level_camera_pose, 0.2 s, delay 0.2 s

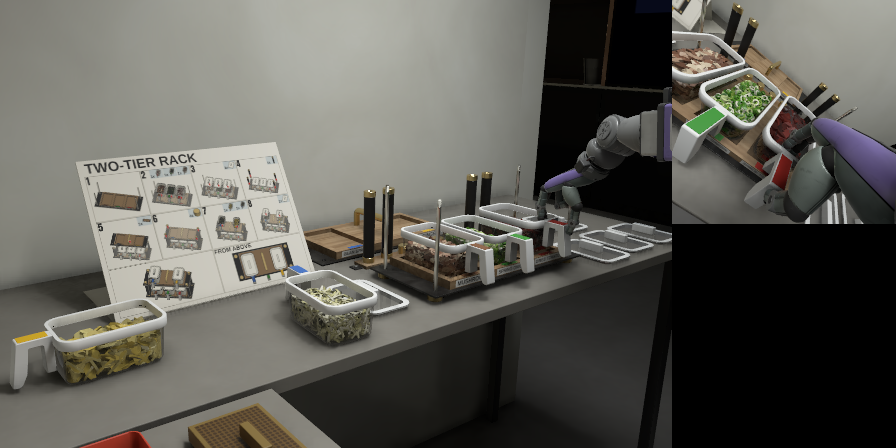R 465 368 1318, 0 100 0, -57 0 82, 49, tips 14 15 122, 24 79 123, 6 79 123, -8 28 64, -17 31 56. Base. Camera 1274, 0 27 96, 100 0 0
R616592580500600500443500582049t500500500i500500500m500500500r500500500l500500500 B500500500

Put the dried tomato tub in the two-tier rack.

R616595580500600500443500582051t501499500i500501500m500501500r499500500l500500501
